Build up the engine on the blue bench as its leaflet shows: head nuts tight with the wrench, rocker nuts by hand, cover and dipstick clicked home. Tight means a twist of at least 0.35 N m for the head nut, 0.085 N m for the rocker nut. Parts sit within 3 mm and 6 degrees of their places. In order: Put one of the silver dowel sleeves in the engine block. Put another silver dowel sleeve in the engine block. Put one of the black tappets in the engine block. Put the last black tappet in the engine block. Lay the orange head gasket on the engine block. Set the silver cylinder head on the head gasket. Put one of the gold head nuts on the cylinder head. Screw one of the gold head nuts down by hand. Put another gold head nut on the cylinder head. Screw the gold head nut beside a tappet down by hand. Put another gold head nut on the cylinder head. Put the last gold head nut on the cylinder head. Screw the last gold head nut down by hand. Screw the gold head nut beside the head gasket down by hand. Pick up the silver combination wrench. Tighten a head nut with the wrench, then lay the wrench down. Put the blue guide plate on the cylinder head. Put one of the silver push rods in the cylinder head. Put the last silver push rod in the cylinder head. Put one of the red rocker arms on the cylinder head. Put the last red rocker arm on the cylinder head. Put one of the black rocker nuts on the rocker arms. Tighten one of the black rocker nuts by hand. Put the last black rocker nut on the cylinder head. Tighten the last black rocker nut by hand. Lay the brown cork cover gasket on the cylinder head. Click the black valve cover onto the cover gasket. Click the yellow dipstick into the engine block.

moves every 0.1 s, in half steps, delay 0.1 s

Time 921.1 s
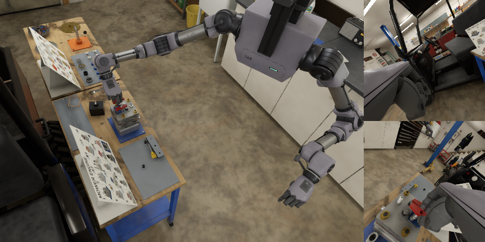C552 R436760480499600501559501419008t515535624i522560625m505558625r488543556l472541551e493697521 L627746343470594482561534572000t521456580i520453625m505456574r489460566l473463560e714710427

R500504500
hold
hold
R500500500
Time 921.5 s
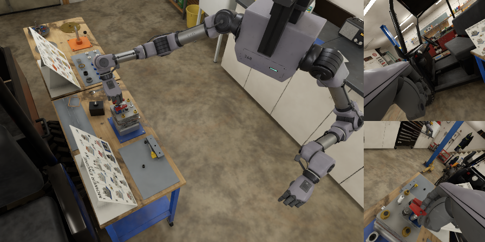C552 R436761479499600501559501419008t515535624i522559624m505557624r488543556l472541551e493697520 L627746343470594482561534572000t521456580i520453625m505456574r489460566l473463560e714710427

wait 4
R498500498
hold
hold
hold
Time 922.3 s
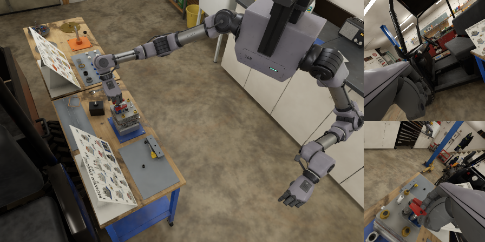C552 R435761479500600501559501419007t515536624i522559624m505557624r488543556l472541551e493697520 L627746343470594482561534572000t521456580i520453625m505456574r489460566l473463560e714710427

R500502500
R502504502
R502506502
hold
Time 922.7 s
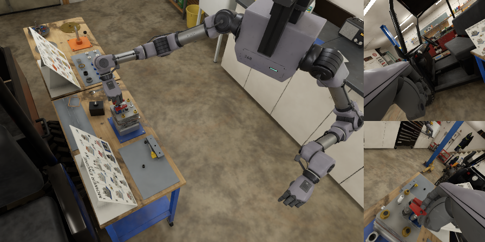C552 R436762479499600501559501419007t515536624i522559624m505557624r488543556l472541551e493697520 L627746343470594482561534572000t521456580i520453625m505456574r489460566l473463560e714710427

R500502500
hold
Rt499506498i500497499m500498499
hold
